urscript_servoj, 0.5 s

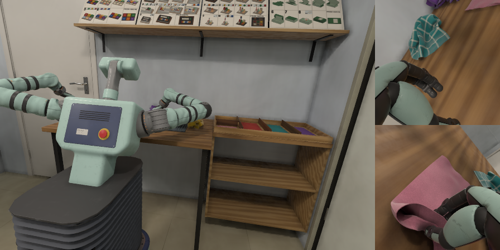R joints 101 70 -57 109 136 -83 -4, 531 -104 836, 0 -5 -100, 1 100 -5, 0, tips 14 36 103, 18 47 104, 3 46 103. L joints 112 147 -73 133 141 -71 13, 391 400 901, 0 0 -100, -94 34 0, 44, tips 13 -11 104, 18 -67 105, 4 -67 105. Torso joints 52. Base. Camera -641 -480 1158, 95 13 -27, 15 -99 6
servoj([1.7653, 1.2131, -0.9910, 1.8980, 2.3799, -1.4429, -0.0657]) # right
rq_move(255) # right
set_thumb([0.014, 0.036, 0.103]) # right
set_index([0.018, 0.047, 0.104]) # right
set_middle([0.003, 0.046, 0.103]) # right
servoj([1.9570, 2.5732, -1.2702, 2.3221, 2.4637, -1.2392, 0.2198]) # left
rq_move(117) # left
set_thumb([0.013, -0.011, 0.104]) # left
set_index([0.018, -0.067, 0.105]) # left
set_middle([0.004, -0.067, 0.105]) # left
set_torso([0.052])
set_base([0.000, 0.000, 0.0000])

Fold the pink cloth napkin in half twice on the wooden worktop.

servoj([1.9657, 1.0843, -1.0937, 1.8166, 2.4129, -1.6026, 0.1198]) # right
set_thumb([0.014, 0.046, 0.098]) # right
set_index([0.017, 0.039, 0.101]) # right
set_middle([0.003, 0.045, 0.103]) # right
set_thumb([0.013, -0.011, 0.105]) # left
set_index([0.018, -0.068, 0.105]) # left
set_base([0.000, 0.000, 0.0001])
